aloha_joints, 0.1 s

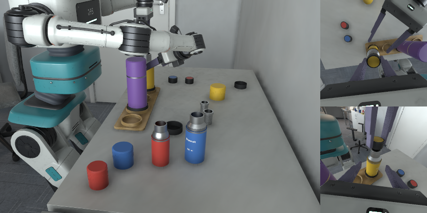R joints 85 -2 -101 59 -27 75 84, 344 176 146, -67 55 -50, 63 77 0, 92. L joints 95 58 -70 135 110 -105 81, 297 212 217, 0 0 -100, 1 -100 0, 50. Torso joints 303. Base. Camera 552 -970 501, -15 89 -43, 99 16 0
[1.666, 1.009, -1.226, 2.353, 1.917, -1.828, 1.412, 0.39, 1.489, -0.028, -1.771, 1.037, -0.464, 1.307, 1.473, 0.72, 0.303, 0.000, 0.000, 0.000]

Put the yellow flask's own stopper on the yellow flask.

[1.656, 1.017, -1.229, 2.360, 1.905, -1.822, 1.407, 0.31, 1.485, -0.033, -1.772, 1.039, -0.466, 1.298, 1.475, 0.72, 0.303, 0.000, 0.000, 0.000]
